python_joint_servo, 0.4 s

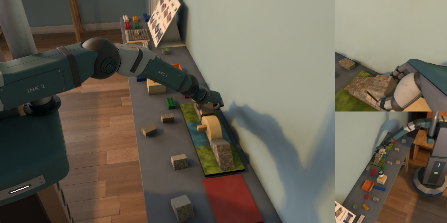R joints -105 82 47 8 37, -180 751 877, -40 9 -91, 23 97 0, 45, tips 16 16 124, 21 75 125, 4 76 125. Torso joints 761. Base. Camera 581 241 1565, -72 31 -62, 40 92 1
arm.servo_j([-1.840, 1.429, 0.823, 0.133, 0.640])
arm.gripper.move(0.045)
arm.move_thumb(0.016, 0.016, 0.124)
arm.move_index(0.021, 0.075, 0.125)
arm.move_middle(0.004, 0.076, 0.125)
torso.move(0.761)
base.move(0.000, 0.000, 0.000)

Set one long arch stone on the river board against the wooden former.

arm.servo_j([-1.837, 1.451, 0.804, 0.130, 0.638])
arm.gripper.move(0.030)
arm.move_thumb(0.017, 0.036, 0.121)
arm.move_index(0.020, 0.062, 0.122)
arm.move_middle(0.004, 0.068, 0.123)
